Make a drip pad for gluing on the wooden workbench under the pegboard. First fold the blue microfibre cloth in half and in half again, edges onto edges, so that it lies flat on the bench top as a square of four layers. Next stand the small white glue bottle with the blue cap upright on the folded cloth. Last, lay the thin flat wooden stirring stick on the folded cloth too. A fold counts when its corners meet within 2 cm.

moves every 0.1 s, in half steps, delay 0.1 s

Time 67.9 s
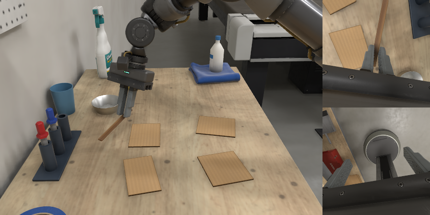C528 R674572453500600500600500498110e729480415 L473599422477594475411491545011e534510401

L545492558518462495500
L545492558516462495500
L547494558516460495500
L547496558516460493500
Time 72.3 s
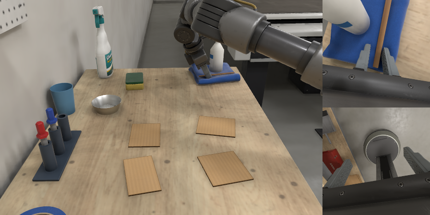C528 R674572453500600500600500498110e729480415 L543608511542586528516524404026e532539428

L485416477
L478408465
L474406457
L470408453
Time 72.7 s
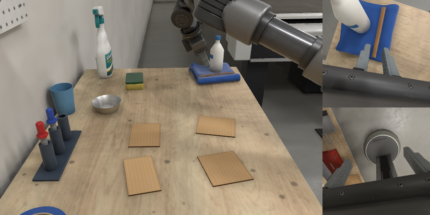C528 R674572453500600500600500498110e729480415 L539592506542586528516524404026e533532425

L470412451
L472418453
L478432463
L483448473
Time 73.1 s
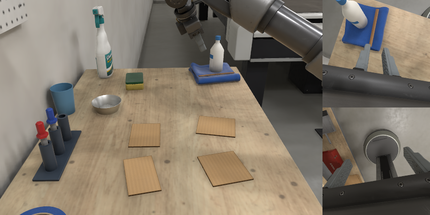C528 R674572453500600500600500498110e729480415 L533576497542586529516524404026e534522419

L491472484
Le508486498
hold
hold
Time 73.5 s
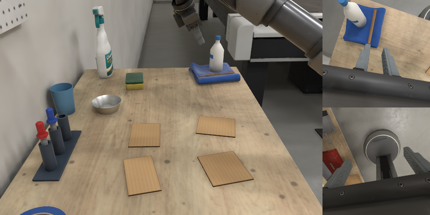C528 R674572453500600500600500498110e729480415 L532571494542586528516524404026e537517418

L500500500
hold
hold
hold
